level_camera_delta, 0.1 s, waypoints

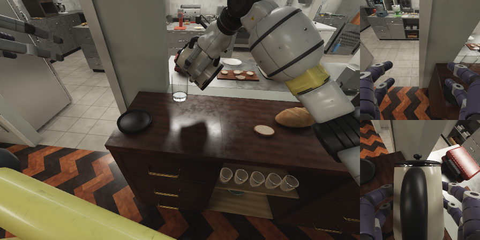R 89 289 727, -32 79 52, 59 -26 77, 120, tips 29 -77 235, 29 68 234, -29 74 235, -29 -83 235. L -533 156 556, 12 54 83, 99 0 -14, 170, tips 29 98 234, 29 -97 235, -29 -97 235, -29 98 234. Camera 1439, 0 68 74, 100 0 0

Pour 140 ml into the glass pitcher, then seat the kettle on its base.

R486476492505498516486t500526498i500461494m500460495r500543497 L500500499500500500501i500500501m500500500r500500500
